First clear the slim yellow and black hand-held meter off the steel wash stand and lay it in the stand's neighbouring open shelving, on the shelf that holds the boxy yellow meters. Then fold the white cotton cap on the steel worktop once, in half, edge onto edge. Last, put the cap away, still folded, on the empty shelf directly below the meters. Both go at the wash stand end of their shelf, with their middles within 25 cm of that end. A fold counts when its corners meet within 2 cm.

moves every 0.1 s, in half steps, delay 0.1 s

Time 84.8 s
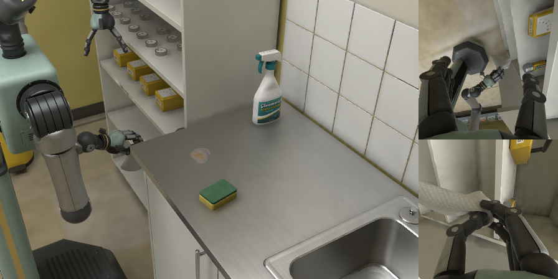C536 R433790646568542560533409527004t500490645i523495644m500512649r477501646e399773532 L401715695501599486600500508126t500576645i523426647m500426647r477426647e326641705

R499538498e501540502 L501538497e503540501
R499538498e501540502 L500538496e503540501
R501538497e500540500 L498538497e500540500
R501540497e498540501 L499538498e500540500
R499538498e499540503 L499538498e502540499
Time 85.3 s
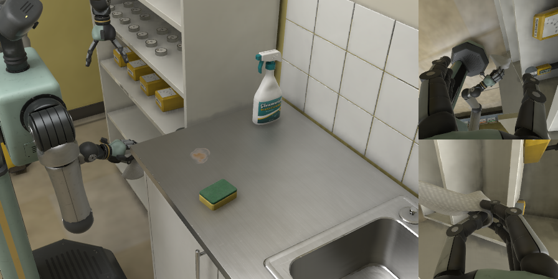C536 R433801646568542560533409527004t500490645i523495644m500512649r477501646e399784532 L401727695501599486600500508126t500576645i523426647m500426647r477426647e326652705

R499538498e499542503 L501538497e502540499
R499538498e501542502 L500538496e502542499
R499532498e499540503 L498532497e502540499
R499522498e498538505 L499522498e501532497
R499512498e500522504 L499510498
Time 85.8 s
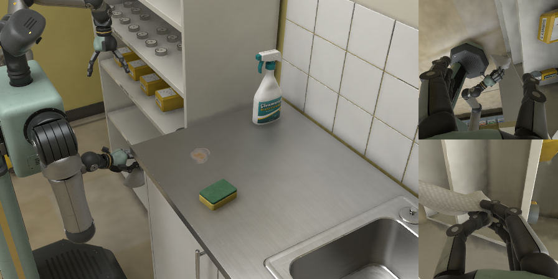C536 R433812646568542560533409527004t500490645i523495644m500512649r477501646e399795532 L401738695501599486600500508126t500576645i523426647m500426647r477426647e326663705

hold
hold
hold
hold
hold
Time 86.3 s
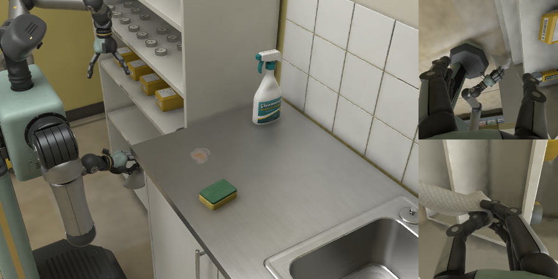C536 R433813646568542560533409527004t500490645i523495644m500512649r477501646e399798532 L401739695501599486600500508126t500576645i523426647m500426647r477426647e326665705

hold
hold
hold
hold
hold
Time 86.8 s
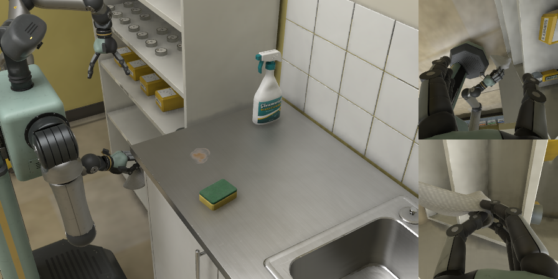C536 R433813646568542560533409527004t500490645i523495644m500512649r477501646e399798532 L401739695501599486600500508126t500576645i523426647m500426647r477426647e326665705

hold
hold
hold
hold
hold
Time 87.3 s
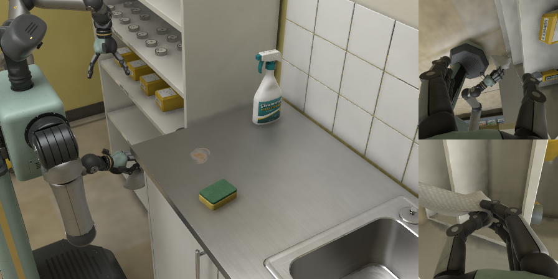C536 R433813646568542560533409527004t500490645i523495644m500512649r477501646e399798532 L401739695501599486600500508126t500576645i523426647m500426647r477426647e326665705

hold
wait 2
R510502510502498499500e494500501
R521508525503496498500e491500505
R534516543504494500500e512498514
R548522560507492501500
